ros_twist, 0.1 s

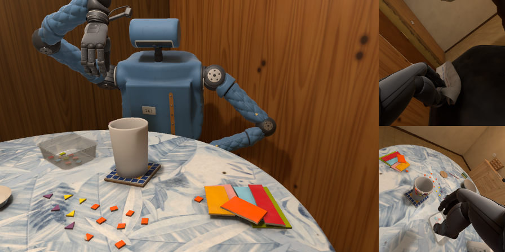R 561 -100 1043, -18 0 -98, 98 0 -18, 32, tips 17 22 123, 26 71 124, 6 71 125, -15 71 121. L 388 338 497, 19 27 -94, -54 -77 -34, 0, tips 8 -39 122, 24 -52 124, 6 -60 126, -13 -52 122. Camera 1354 215 1140, -94 -6 -33, -6 100 0

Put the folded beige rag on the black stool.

right_twist: {linear: {x: 0.000, y: 0.001, z: 0.000}, angular: {x: 0.00, y: 0.00, z: 0.00}}
right_gripper: {position: 0.032}
right_thumb: {thumb_x: 0.000, thumb_y: 0.000, thumb_z: 0.000}
right_index: {index_x: 0.000, index_y: 0.000, index_z: 0.000}
right_middle: {middle_x: 0.000, middle_y: 0.000, middle_z: 0.000}
right_ring: {ring_x: 0.000, ring_y: 0.000, ring_z: 0.000}
left_twist: {linear: {x: -0.035, y: -0.034, z: -0.060}, angular: {x: 0.04, y: 0.02, z: 0.02}}
left_gripper: {position: 0.000}
left_thumb: {thumb_x: 0.000, thumb_y: 0.000, thumb_z: 0.000}
left_index: {index_x: 0.000, index_y: 0.000, index_z: 0.000}
left_middle: {middle_x: 0.000, middle_y: 0.000, middle_z: 0.000}
left_ring: {ring_x: 0.000, ring_y: 0.000, ring_z: 0.000}
